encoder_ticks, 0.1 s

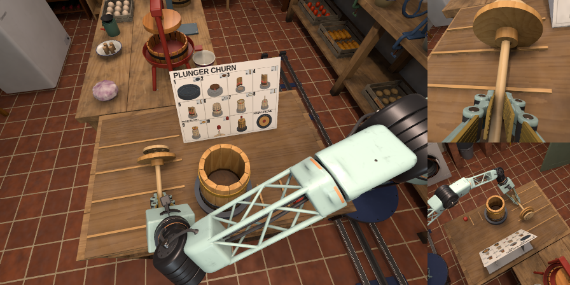R joints -15 77 38 -47 64 -52, 1181 72 872, 29 -60 -74, -95 -7 -32, 16. Torso joints 155. Camera 1009 291 1593, -6 -50 -86, -99 16 -2
1881,2925,2484,1515,2776,1457,16,155

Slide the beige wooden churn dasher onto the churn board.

1895,2894,2520,1554,2739,1448,1,155
